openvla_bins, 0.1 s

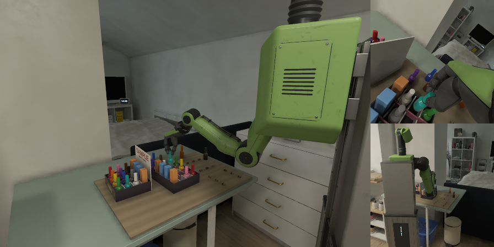R -71 141 990, -6 97 23, -72 -21 66, 6, tips 15 36 124, 23 58 125, 6 56 125, -10 43 56. Base. Camera 1310, 0 -98 -22

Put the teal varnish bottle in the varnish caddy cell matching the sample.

128 131 129 128 127 127 0 128 128 128 128 128 128 128 128 128 128 128 128 128 128 128
